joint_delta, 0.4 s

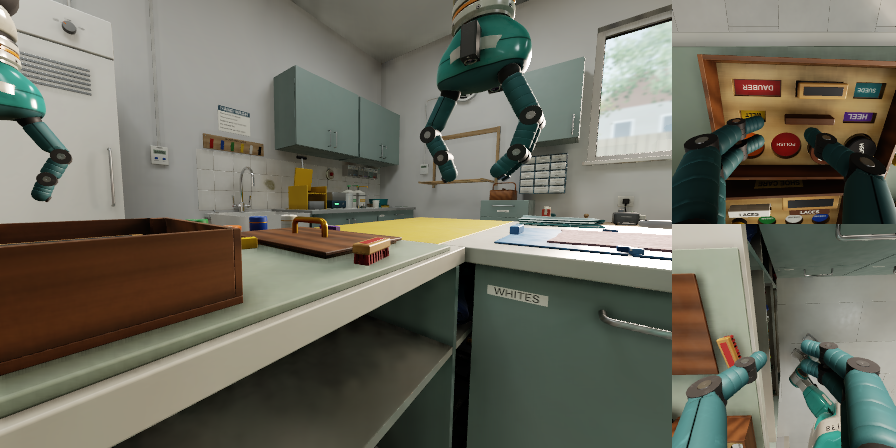R joints 127 80 -72 112 -68 98 24, 455 -211 987, 0 0 -100, -77 -64 0, 37, tips 0 -28 146, 12 26 146, -12 26 146. L joints 111 82 -63 86 -80 102 -23, 556 349 962, 2 -2 -100, 57 -82 3, 44, tips 0 31 146, 12 -30 147, -12 -30 147. Torso joints 361. Base. Camera 183 -13 947, 99 -14 -9, -14 -99 0

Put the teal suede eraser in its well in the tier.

R500500500500500500500499t500500500i500499500m500500500 L437657536665575447500493t500496500i500503500m500504500 B500500500
